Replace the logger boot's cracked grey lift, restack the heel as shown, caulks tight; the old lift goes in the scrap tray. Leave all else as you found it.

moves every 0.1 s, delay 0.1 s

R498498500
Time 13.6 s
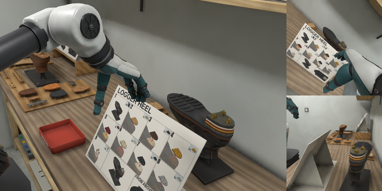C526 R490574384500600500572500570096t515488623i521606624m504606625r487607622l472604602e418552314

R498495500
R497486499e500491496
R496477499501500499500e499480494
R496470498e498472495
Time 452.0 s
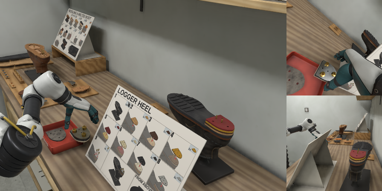C526 R446642465500600500583500555094t515492624i521601625m504601625r487601621l472601604e429602371

hold
hold
R499499503
hold
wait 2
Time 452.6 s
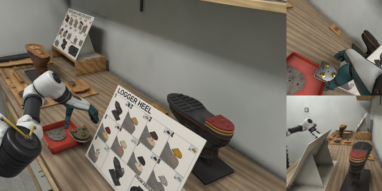C526 R446642466500600500583500555094t515492624i521601625m504601625r487601621l472601604e428603372

R498504501t500503500i500498500m500499500r500497500l500498501
R497509501500499500500t500507502i500496501m500498500
R497516500t500502500i500499500m500499500
R498521500501499499500t500506501i500497500m500497500
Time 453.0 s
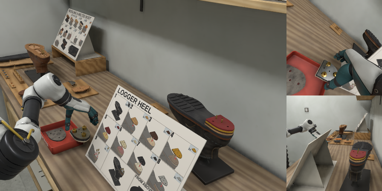C526 R445644466500600500583500556088t515496625i521599626m504600625r487599621l472599605e426605372

R499521499t500499500i500501500m500499500
R499516500t500504501i500498501m500498501
R499509500t500508501i500495501m500497500
R499505501t501511501
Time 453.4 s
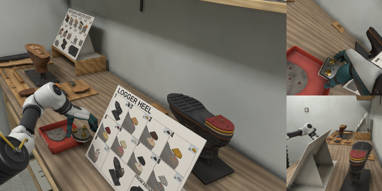C526 R445652466500600500583499556086t515497626i521599626m504599625r487598621l472599605e420610371

hold
R499500501t500490498i500505499m500502500
Rt500488497
hold
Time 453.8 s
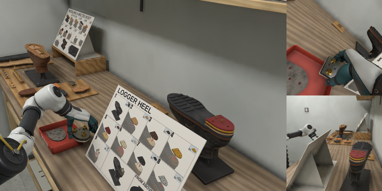C526 R445653466501600501583499556079t515502626i521595626m504597625r487598621l472599605e418611371

Rt500496499
Rt499508500i500496500m499494500r500502500l500505497
Rt499510501i500495501
Ri500494501m500494500l501503498
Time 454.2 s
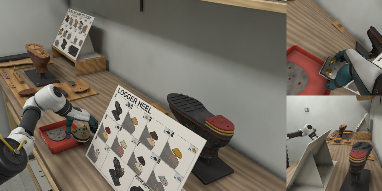C526 R445653466501600501583499556081t515499625i521596626m504595625r487599621l472601604e418611371

Rt500508500i500495501m500494500r500501500l501499501
Ri500497500m500494500
Rt501505500m500495500r500501500
Rt501505500i500499500m500495500l499502499
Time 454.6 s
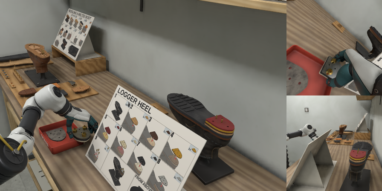C526 R445653466501600501583499556066t514508625i521590627m504588625r487601621l473602604e418611371

Rt500505500i500498500m501494500
Rr500501500
Rt498504500
Rt497504499m500496499
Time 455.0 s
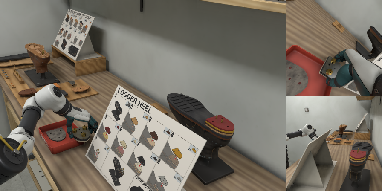C526 R445653466501600501583499556064t515509625i521589627m504586626r487602621l472604602e418611371

Rr500501500
Ri500499500
Rt500505500
R499498500t500504500m500497500
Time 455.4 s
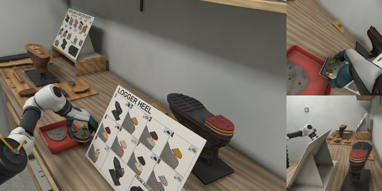C526 R445653466501600501583499556064t513508624i521588627m504586625r487602621l472604602e418611371

Rt500501500m500499500
Rt500499500i500501500m500501500r500501500
Rt500497500i500504500m500503500r500503500
Rt500495500i500506501m500505500r500505500
Rt501489500i500509500m500510500
Rt502491500i500504499m500508500r501500500
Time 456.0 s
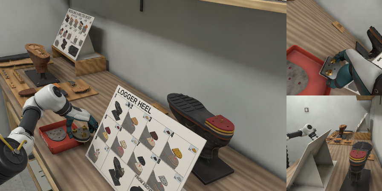C526 R445653466501600501583499556073t513504624i521594627m504590625r487607621l472604602e418611371

Ri500500498r500495500
Ri500502498r500492500l500499501
R499500500i500502498r500492500l501496502
R499501500i500502499l501494503
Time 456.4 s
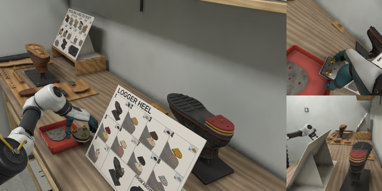C526 R445653466501600501583499556085t515497624i521597626m504597625r487601621l472603603e418611371

R500503500
R501504500
R500504500
R499503500
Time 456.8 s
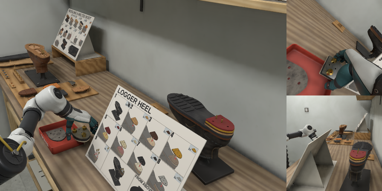C526 R446655465501600501583499556085t515497624i521597625m504597625r488597621l473598605e418612370

hold
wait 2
R500499501
hold
R500500501
